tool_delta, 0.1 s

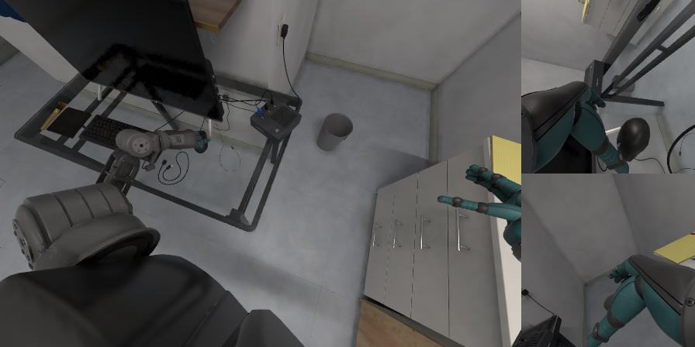R 461 382 121, -49 52 70, 80 -5 59, 96, tips 15 -12 123, 21 106 124, 4 106 125, -13 107 122. L -267 602 373, -6 82 57, -100 0 -10, 71, tips 15 12 123, 15 -104 124, 6 -44 74, -10 -40 66. Camera 688, 0 93 36, 100 0 0

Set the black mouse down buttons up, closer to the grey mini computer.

R500500500 L500500503500500500499t500498501i500501500m500500500r500500500
